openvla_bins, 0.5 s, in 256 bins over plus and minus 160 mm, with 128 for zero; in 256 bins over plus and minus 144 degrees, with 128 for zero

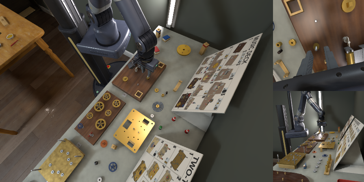R 54 -101 736, 8 42 90, -80 -52 31, 29. Base. Camera 720, -8 -42 -90

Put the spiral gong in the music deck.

160 221 87 126 116 103 66 128 128 128
